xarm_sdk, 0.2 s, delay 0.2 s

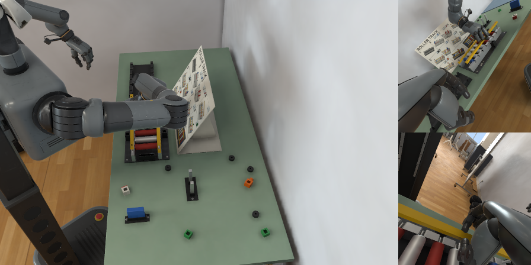R 399 45 860, -5 6 -100, -66 75 8, 2, tips 17 31 107, 25 56 109, 6 45 64, -14 42 57. L 408 417 953, 1 -1 -100, -50 86 -1, 14, tips 17 -25 124, 25 -67 125, 6 -44 75, -13 -41 66. Base. Camera -121 -949 1932, 47 51 -72, 74 -67 1
right.set_servo_cartesian([399.4, 44.7, 860.4, 175.6, -0.1, -138.6])
right.set_gripper_position(21)
right.move_thumb(16.6, 31.4, 107.2)
right.move_index(24.7, 55.9, 109.1)
right.move_middle(5.6, 44.7, 63.8)
right.move_ring(-13.5, 42.4, 56.8)
left.set_servo_cartesian([407.9, 417.0, 953.1, -179.4, 0.3, -149.8])
left.set_gripper_position(122)
left.move_thumb(16.8, -25.5, 123.8)
left.move_index(25.4, -67.4, 125.1)
left.move_middle(5.6, -44.0, 74.5)
left.move_ring(-13.2, -40.7, 66.0)
base.move(0.0, 0.0, 0.0)

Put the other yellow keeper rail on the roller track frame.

right.set_servo_cartesian([399.9, 45.0, 858.6, 175.7, -0.1, -139.2])
right.set_gripper_position(0)
right.move_thumb(18.1, 42.0, 102.8)
right.move_index(23.7, 44.9, 102.1)
right.move_middle(5.6, 44.7, 63.0)
right.move_ring(-13.3, 41.6, 57.2)
left.set_servo_cartesian([408.2, 417.1, 952.8, -179.4, 0.2, -149.8])
left.set_gripper_position(126)
left.move_thumb(16.7, -25.1, 124.1)
left.move_index(25.3, -67.5, 125.1)
left.move_middle(5.6, -44.0, 74.6)
left.move_ring(-13.3, -40.7, 66.2)
